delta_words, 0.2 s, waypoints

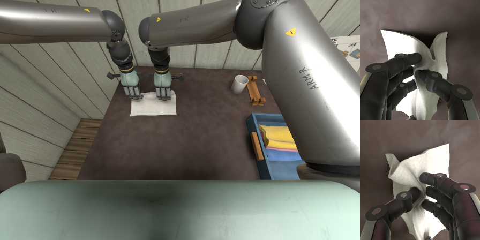R -74 483 445, 0 100 -1, -4 -1 -100, 6, tips 0 -8 143, 23 9 145, 0 15 147, -23 8 145. L -216 482 451, 0 100 -2, 5 2 100, 4, tips 0 6 143, 23 -7 145, 0 -15 147, -23 -7 145. Base. Head 0 58. Camera 1367, 0 85 53, 100 0 0

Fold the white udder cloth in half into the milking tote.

R right 1 up 20 near 1 tipaway 0 close 6t500507497i500498499m500493498r500500499 L up 20 tipaway 0 close 4t500494498i500501500m500509497r500502499 B500500500
